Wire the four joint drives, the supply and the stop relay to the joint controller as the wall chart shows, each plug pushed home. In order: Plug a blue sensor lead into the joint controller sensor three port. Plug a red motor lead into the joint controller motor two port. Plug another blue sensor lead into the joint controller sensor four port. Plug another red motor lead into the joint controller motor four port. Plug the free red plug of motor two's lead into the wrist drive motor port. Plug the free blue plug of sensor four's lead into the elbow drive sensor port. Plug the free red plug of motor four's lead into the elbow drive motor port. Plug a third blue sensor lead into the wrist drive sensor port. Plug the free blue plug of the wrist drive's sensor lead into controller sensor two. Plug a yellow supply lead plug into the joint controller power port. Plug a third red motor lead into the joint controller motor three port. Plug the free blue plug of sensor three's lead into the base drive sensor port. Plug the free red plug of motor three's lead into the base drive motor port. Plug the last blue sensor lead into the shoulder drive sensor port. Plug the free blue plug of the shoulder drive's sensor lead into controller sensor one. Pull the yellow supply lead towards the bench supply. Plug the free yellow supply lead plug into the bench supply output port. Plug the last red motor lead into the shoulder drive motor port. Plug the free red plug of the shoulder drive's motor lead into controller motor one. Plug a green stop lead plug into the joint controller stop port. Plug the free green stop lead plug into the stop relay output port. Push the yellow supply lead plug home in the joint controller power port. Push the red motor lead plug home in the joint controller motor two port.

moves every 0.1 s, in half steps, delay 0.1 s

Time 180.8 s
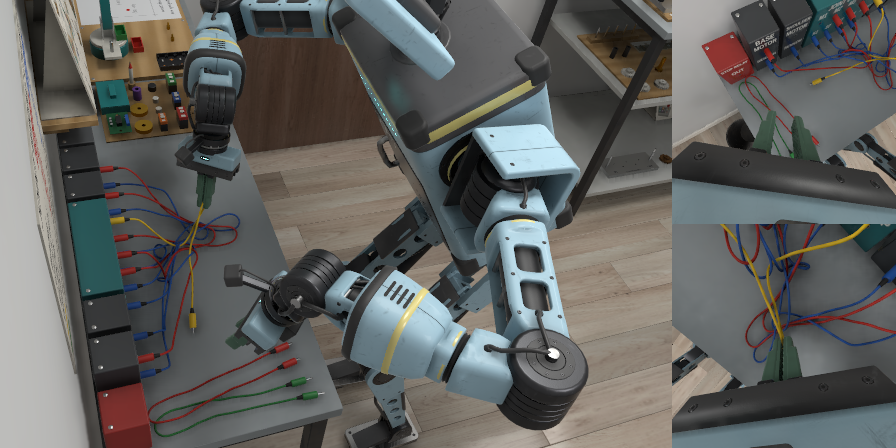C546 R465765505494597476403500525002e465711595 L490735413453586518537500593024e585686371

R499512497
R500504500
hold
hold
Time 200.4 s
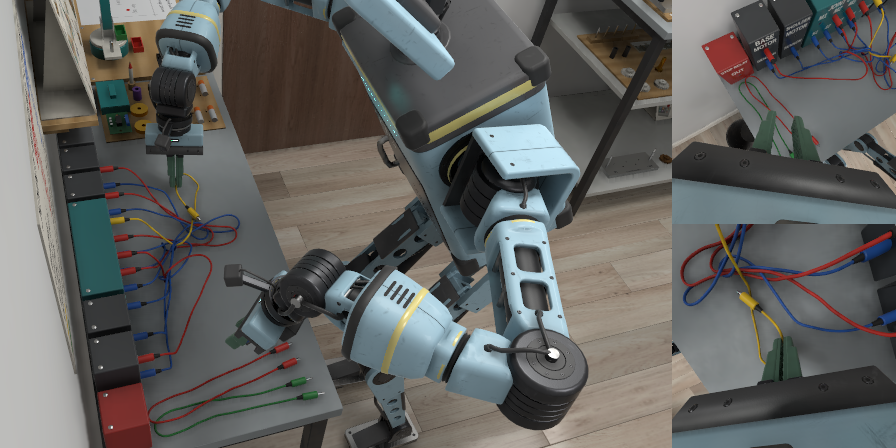C546 R447771528501598479400499493002e466689608 L489735413453586518537500593024e585686371

R502510548501542498500
R507512545500544500500
R515510542500542500500
R518510538500538500500
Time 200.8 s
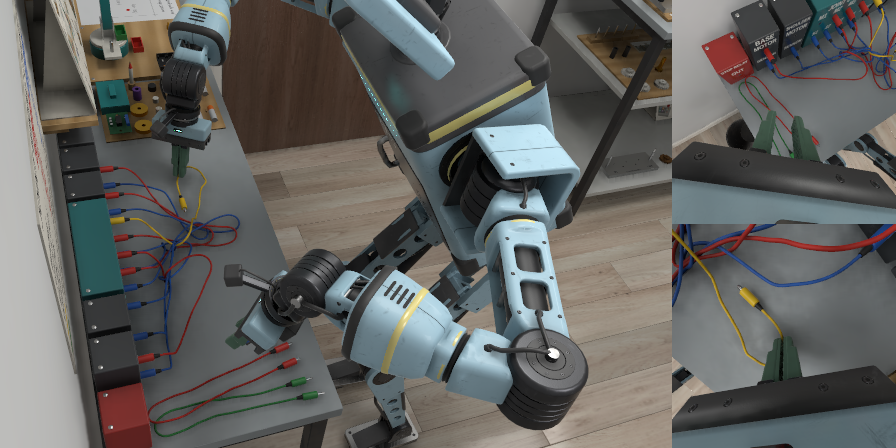C546 R448773538495598480403500526002e471690617 L490735413453586518537500593024e585686371

R516508531500530500500
R515506524500522500500e514498520
R510504512500512500500
R503502503500504500521
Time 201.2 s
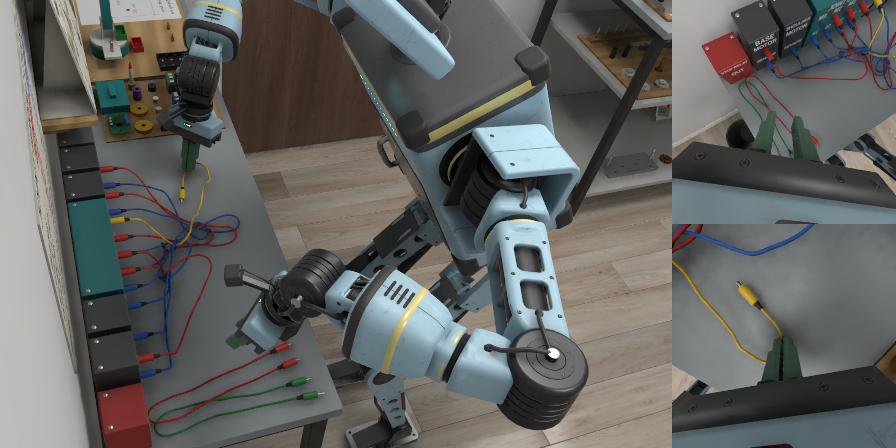C546 R451775543491598481409500542002e474690622 L490735413453586518537501593024e585686371

hold
hold
hold
R500498500
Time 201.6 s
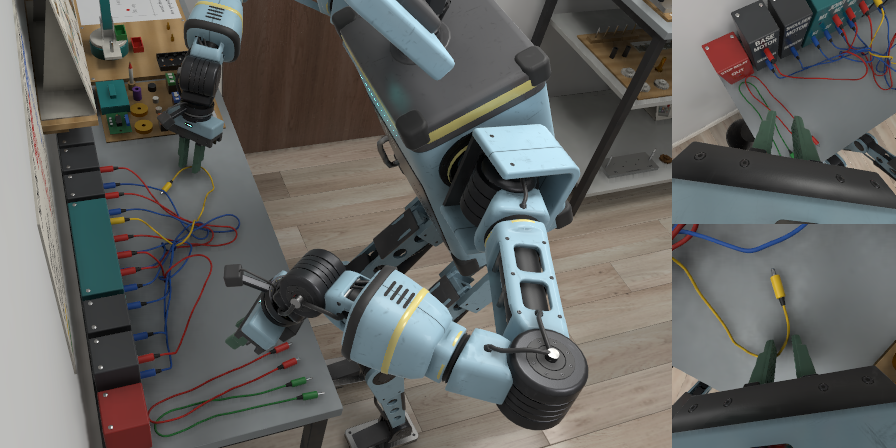C546 R451775543491598481409500542023e474690622 L490735413453586518537501593024e585686371

R500490500
R500480500
R499468496497498501500
R497462490493496502500
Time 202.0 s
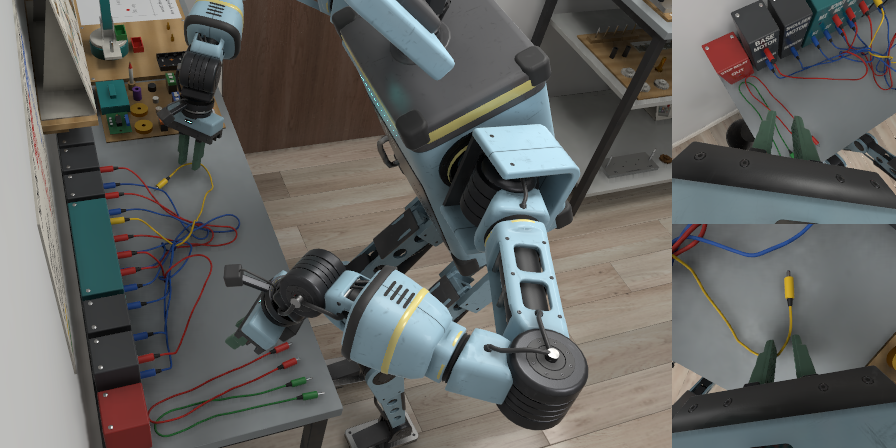C546 R451771542491598480409500542023e475689623 L490735413453586518537501593024e585686371

R494458483485490505500
R489458472478486509500
R488458468474484512500
R488460468473484509500
